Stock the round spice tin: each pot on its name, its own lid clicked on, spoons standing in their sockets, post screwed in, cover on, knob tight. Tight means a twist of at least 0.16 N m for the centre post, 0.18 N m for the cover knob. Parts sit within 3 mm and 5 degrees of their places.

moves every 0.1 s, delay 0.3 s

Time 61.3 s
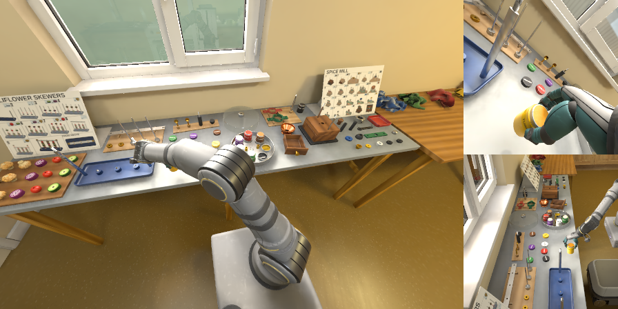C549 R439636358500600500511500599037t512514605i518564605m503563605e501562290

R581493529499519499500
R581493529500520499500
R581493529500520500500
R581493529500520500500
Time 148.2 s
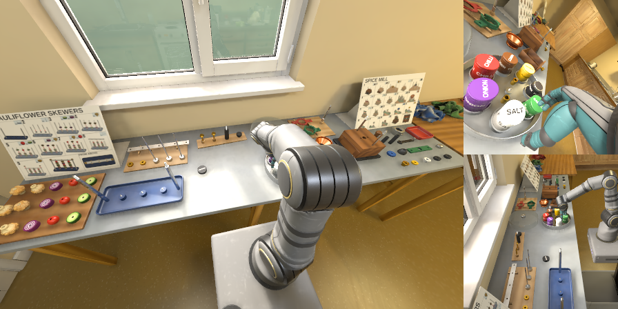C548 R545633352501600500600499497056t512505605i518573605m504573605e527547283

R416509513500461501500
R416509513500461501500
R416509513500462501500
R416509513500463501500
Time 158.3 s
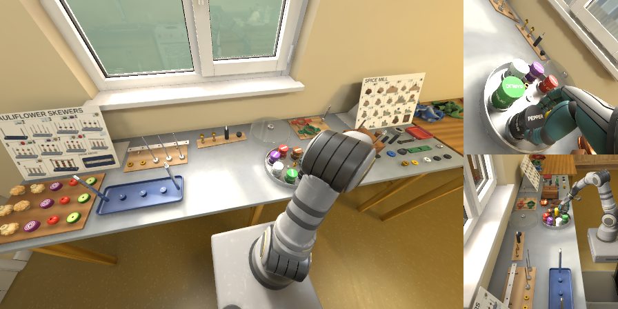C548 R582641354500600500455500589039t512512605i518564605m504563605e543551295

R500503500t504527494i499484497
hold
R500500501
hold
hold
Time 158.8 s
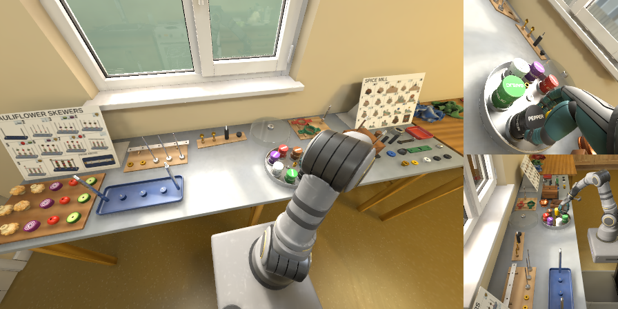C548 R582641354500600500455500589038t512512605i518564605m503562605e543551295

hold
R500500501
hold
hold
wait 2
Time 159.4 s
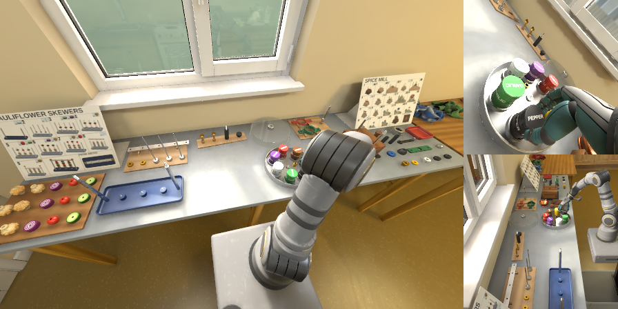C548 R582641354500600500455500589038t512512605i518564605m503562605e543551295

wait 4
R500502500t502516497i499490498m500496499
R499504500500501500500t500503500i500498500m500499500
Rt500499500i500501500m500501500
Rt500499500i500502500m500502500
Rt500499500i500502500m500502500
R500499501500501500500t500498500i500503500m500503500
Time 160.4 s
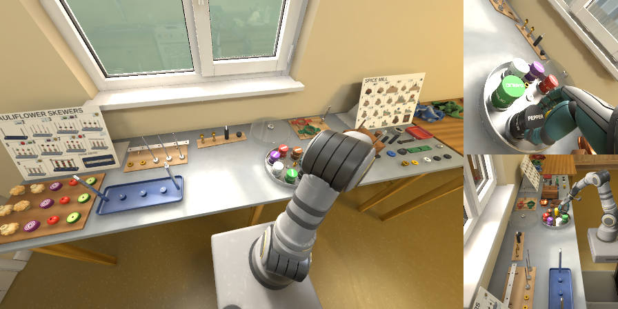C548 R582641354500600500455500589040t513511605i518565605m503562605e543551295

R500490501500500500500t501494500i500507500m500508500
R498480502t501493500m500508500
R488471507t500496500
R475467515t500499500m500503500
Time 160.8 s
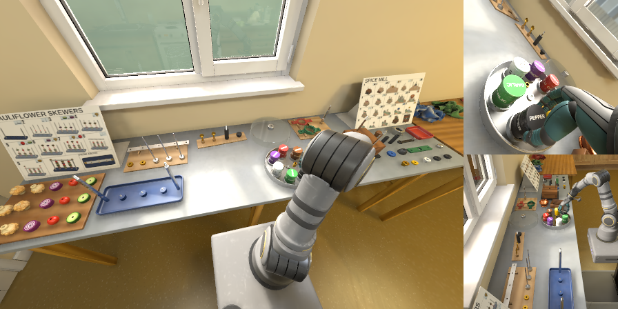C548 R582641354500600500456500590045t512509605i518567606m503565605e543551294

R456471525500502500500t500502500
R440478534500503500500
R430487540500504500500
R425493542500504500500
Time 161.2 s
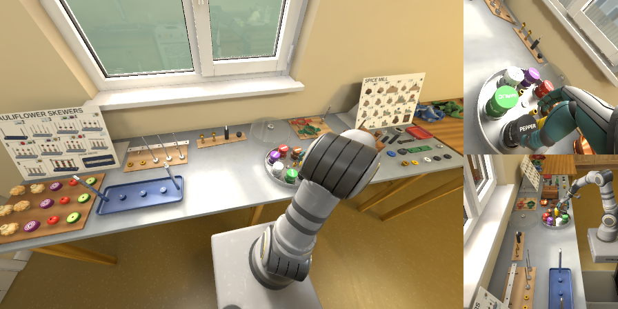C548 R577632357500600500456500590056t513504605i518573606m503573605e539548288

R424497543501505500500
R424499543501505501500
R424500543501505501500
R424500543501505501500
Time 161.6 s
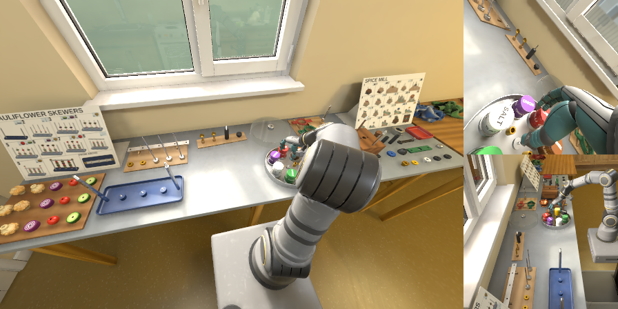C548 R554628370501600499460501592055t513505605i518573606m503573605e534547285

R423500544501505500500
R423500544501505500500
R424501544501505500500
R424501543501505500500
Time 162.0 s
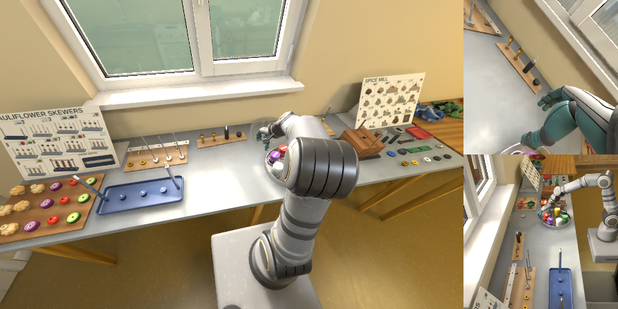C548 R525627387500600500466501594055t513505605i518573606m503573605e529549292

R424502543500505500500
R425502543500504500500
R430504540501504500500
R438506536501503500500
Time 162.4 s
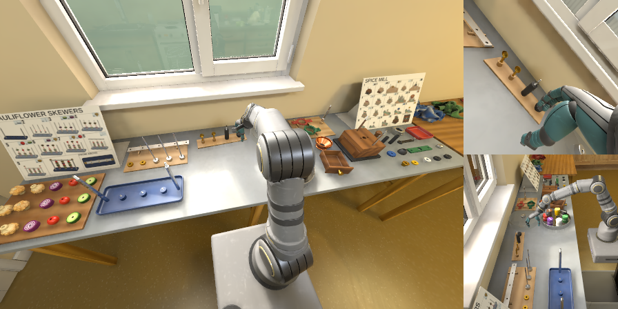C549 R502627398500600500471501596055t513505605i518573606m503573605e516556302

R454509526
R471511517
R487511509
R496509504
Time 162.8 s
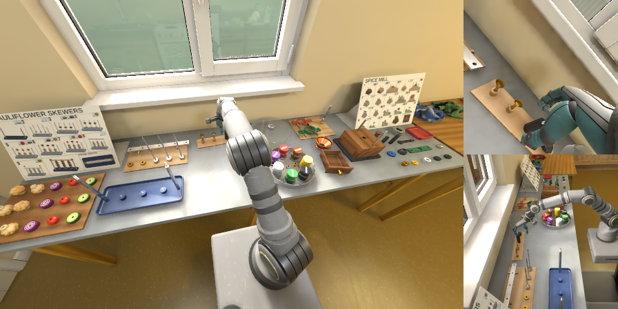C549 R478628411500600499475501597055t513505605i518573606m503573605e504569313

R500506502
R501504501
hold
hold
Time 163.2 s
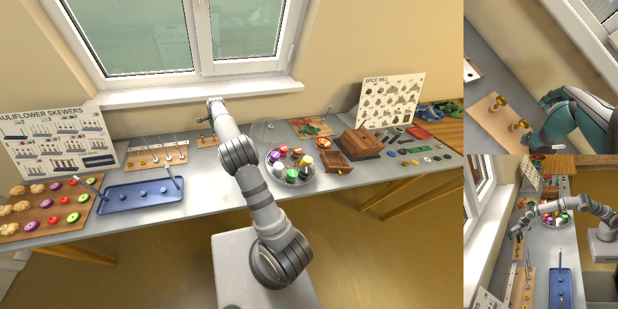C549 R473632414500600500475500597055t513505605i518573606m503573605e503573315

hold
hold
hold
hold
R502499499
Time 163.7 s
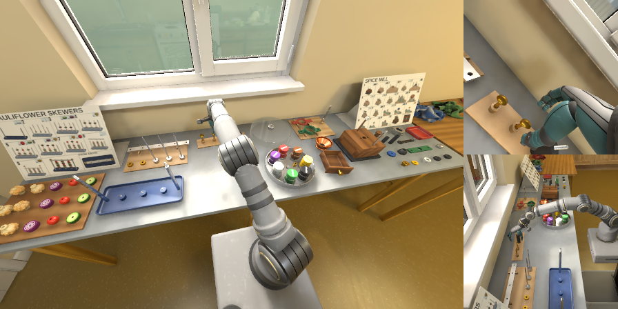C549 R473633415500600500475500597055t513505605i518573606m503573605e502573315

hold
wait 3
R501504500t500505500i500495500m500494500e497502500
R501509500500499500500t500510500i500490500m500489500e497503500
R501514500t500511500i500489500m500488500
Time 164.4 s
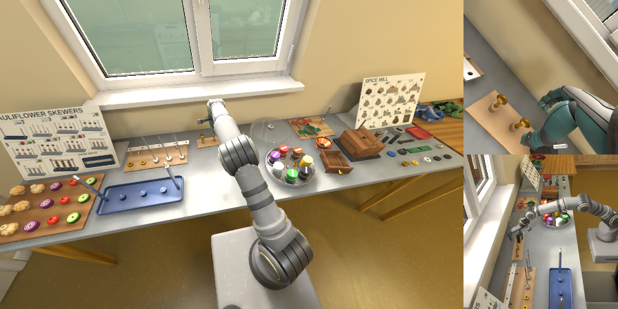C549 R473632414500600500475500597055t513505605i518573606m503573605e503573315

R500516500t500511500i500488500m500488500
R500514500t500510500m500495500
R500511500t500509500i500494500m500495500
Rt500504500i500496500m500496500
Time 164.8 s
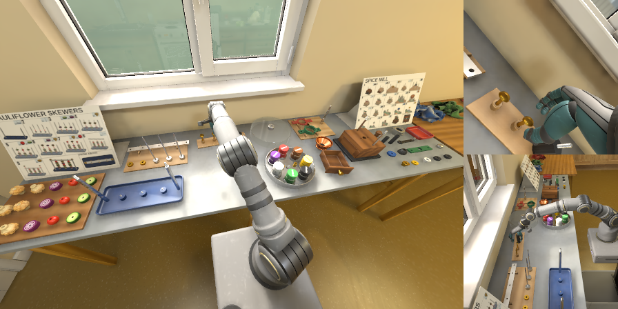C549 R473636414501600500474500597033t513516605i518562606m503561605e502574315

R501503500t500502499i500497499m500499500
R501501500t500509497i499492498m500497499
Rt500504499i500497499m500499500
Rt501511497i500493498m501496499
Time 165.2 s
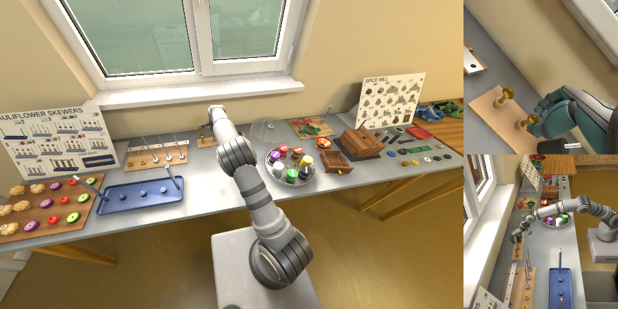C549 R473639414500600500474500597020t513523605i518555605m503556605e501575316

Rt502516494i500490496m501494498
Rt499496501i500504501m500500501
Rt499491503m500502501
Rt499488503i500507502
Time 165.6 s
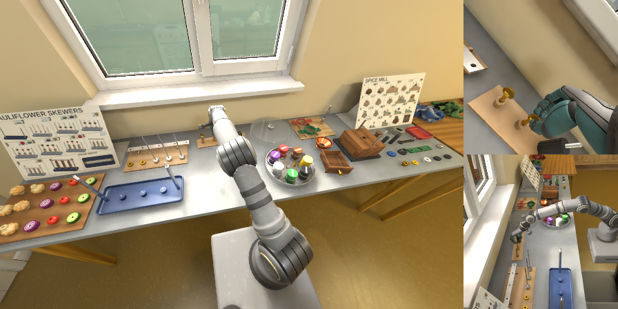C549 R473639414500600500474500597006t514532602i518549603m504552604e501575316

Rt500494501i500503501
Rt500499500
Rt500505500i500497500m500497500
Rt500506500i500494500m500495500
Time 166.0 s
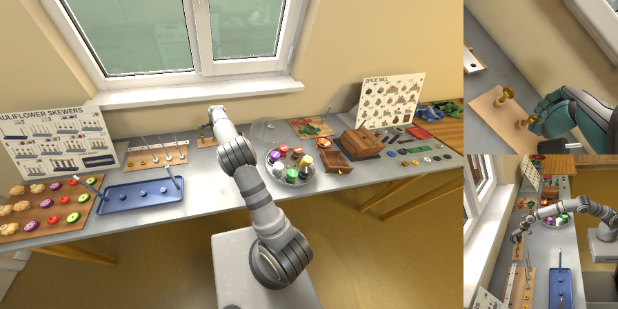C549 R473639414500600500474500597019t512523605i518555605m504554605e501575316

hold
Rt500505500i500494500m500495500
Rt500505500i500494500m500495500
Ri500494500m500495500
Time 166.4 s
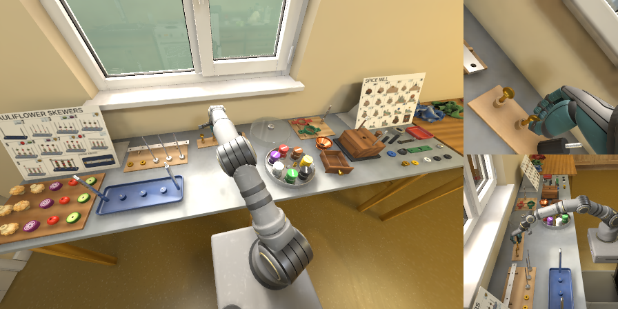C549 R473639414500600500474500597010t512528605i518551606m504550605e501575316

Rt500500499i500495500m500499500
Rt501505498i500497498m500499499
Rt501510496i499495497m500498498
Rt501511496
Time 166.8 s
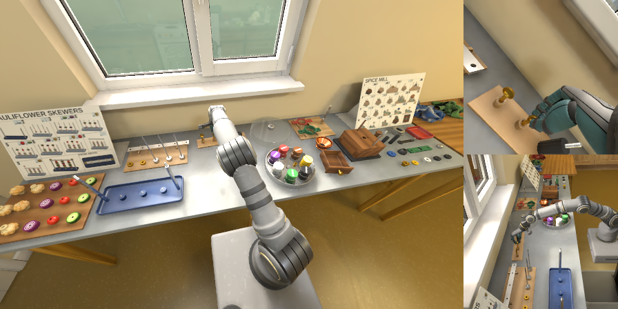C549 R473639414500600500474500597004t512529605i518547606m504547606e501575316

Rt501510497i499495498
Ri500494498
hold
R501495500t501508498
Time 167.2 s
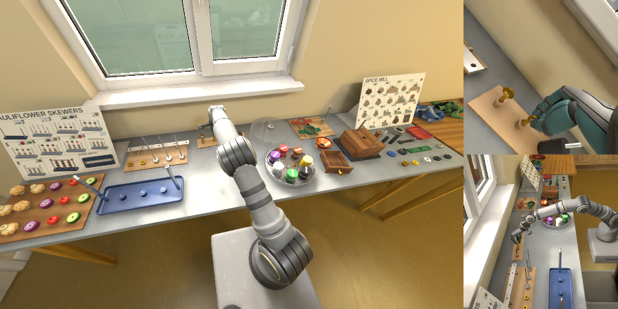C549 R473639414500600500474500597003t512531604i518547605m504547605e502575316

R501486500
R502477499500499501500
R505472497500498501500
R516473492500494500500
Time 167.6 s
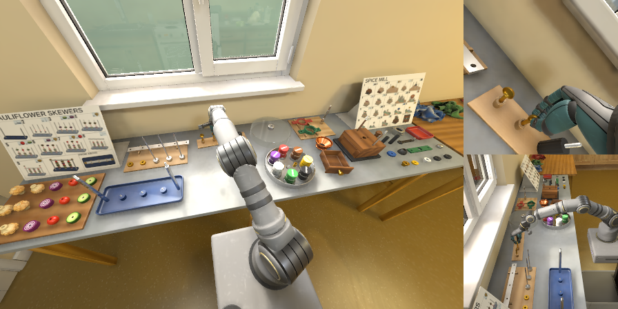C549 R473638414500600500474500597003t512531604i518547606m504547605e502574316

R532479483500489500500
R549485474499482500500
R561488466499476500500
R567489461500471500500
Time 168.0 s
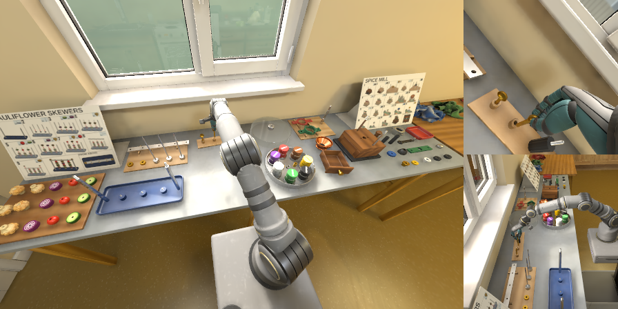C549 R478630412500600500468500595003t512531604i518547606m504547605e506568313

R570489459500467500500
R571490458500464500500
R572490459499462500500
R572490459499462501500
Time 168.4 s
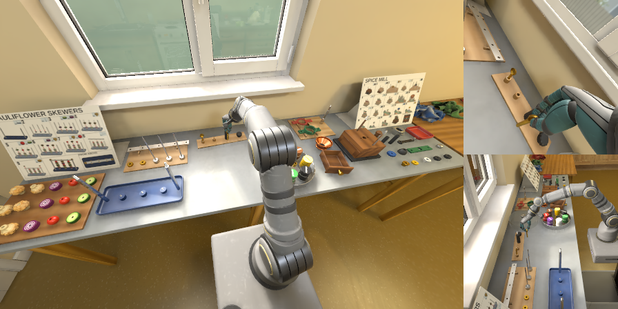C549 R499626400500600500441500581003t512531604i519547606m504547605e523556306

R573490459499462501500e525500499
R573490459499462501500
R573490459499463500500
R571491460499466500500
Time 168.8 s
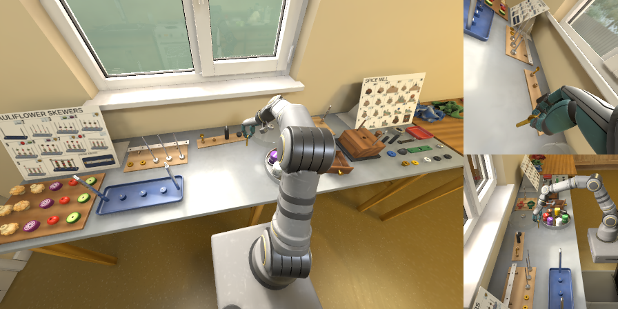C549 R523623386500600501412500548003t512531604i519547606m504547605e535554302

R568492462499470500500
R558499467499475500500
R546510474498480500500
R532522482498486500500
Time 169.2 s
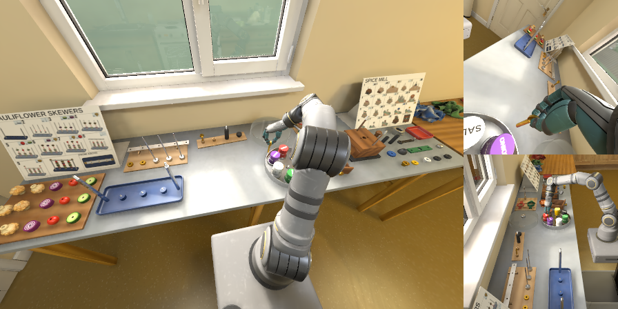C549 R547619372500600501400500510003t512531604i519547606m504547605e542555303

R518529490499491500500
R509528496499495500500
R503521499
R501512500t502508497i499493497
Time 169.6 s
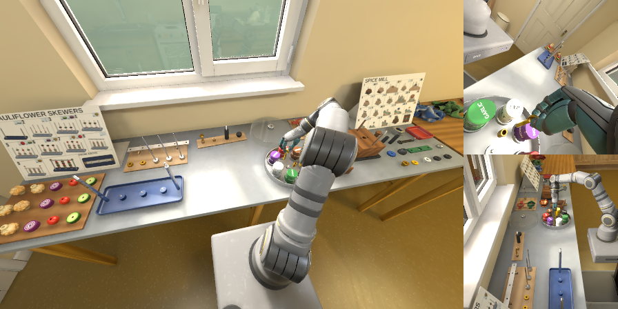C548 R560625366500600500400500491003t512531604i519547606m504547605e548559307

R500506500
hold
hold
hold
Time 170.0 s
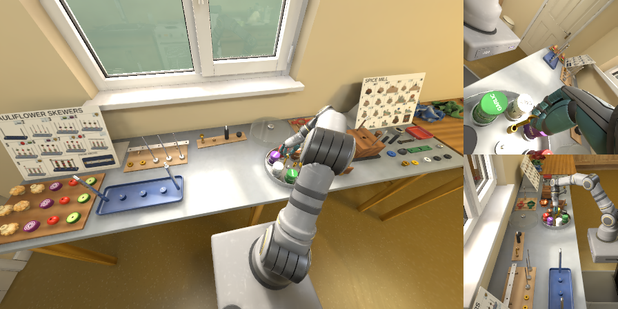C549 R560631365500600500401500488003t513531604i518546605m504547605e548560307

hold
hold
hold
R499500500
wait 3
R501504500503504502500
R503508501505507504500
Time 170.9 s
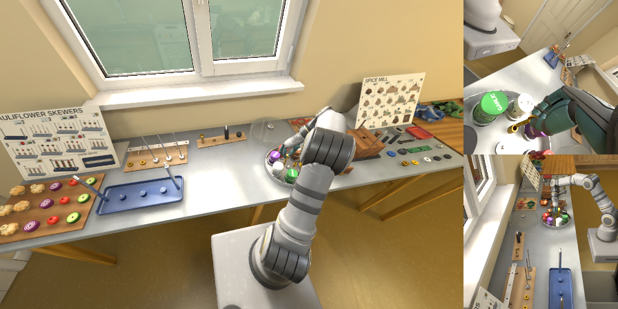C549 R560631365500600500401500489003t513531604i518546605m504547605e548560307

R503512500
R502513500
R500514500
R500514500501501500500
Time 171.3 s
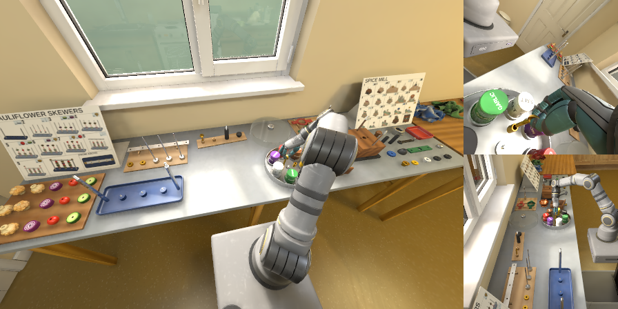C549 R561633365497600504400497494003t513531604i518546605m504547605e549560306

R500513500
R500511500
R500507501500500500500
hold
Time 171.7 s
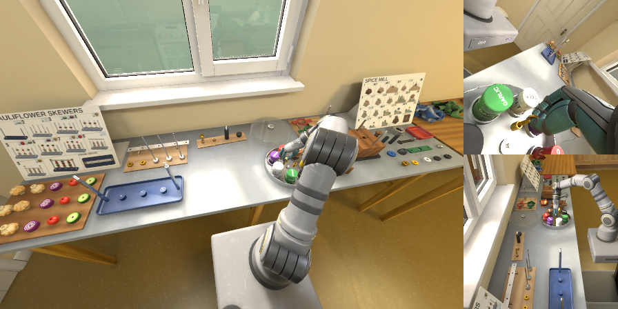C549 R561638365496600505400497495003t513531604i518546605m504547605e550560307

hold
R500500500
hold
hold
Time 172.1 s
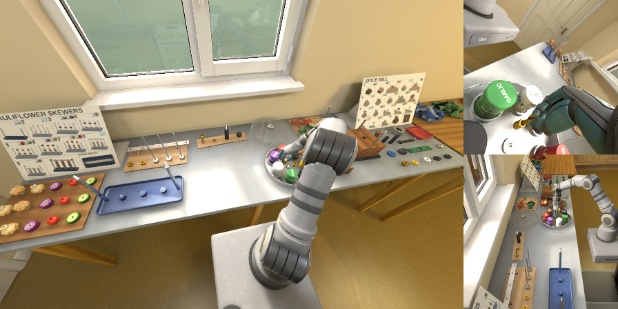C549 R561640365496600505400497495003t513531604i518546605m504547605e550561308

R500500500t501504499i499497499m500499500
Rt499500500i500499500m500499500
R500500500500499500500t500499500i500501500m500501500
Rt500498500i500502500m500502500
Rt500498500i500502500m500503500
R500498500i500502500m500503500
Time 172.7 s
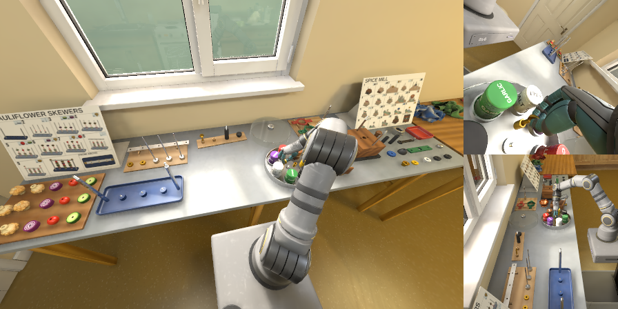C549 R561640365496600505400497495005t512530604i518547606m504547605e550561308

R500491500i500503500
R499483501500501500500m500502500
R492481504500505500500t500499500
R483482508499510500500
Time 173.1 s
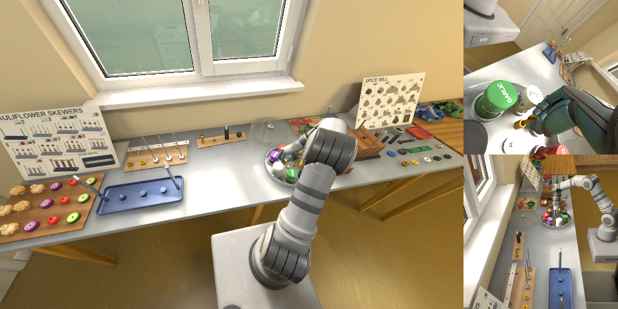C549 R561639365496600505400497494009t512528604i518550605m504550605e550561308

R467486514499519500500
R452489521499527500500
R442492525499535499500
R438494527498539499500
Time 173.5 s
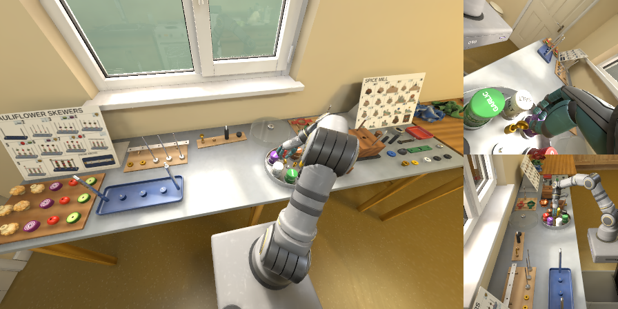C548 R554633369497600504400497509012t512527604i518552606m504551605e547558306

R436495527498541500500
R435496529499541500500
R431496530499541500500
R427496532499540500500
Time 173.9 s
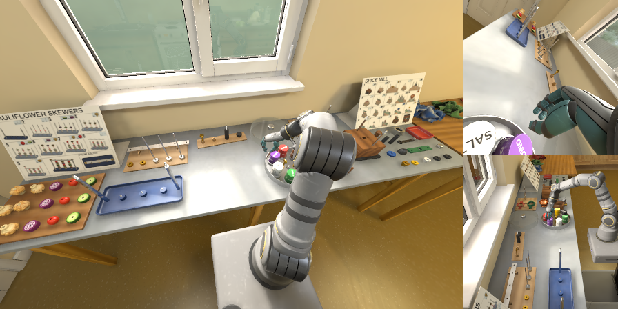C548 R536632377500600503411499546012t512527604i518552606m504552605e539553299

R423496534500537501500
R420495536501534501500
R418495536501529501500
R418495536501524501500e445522520
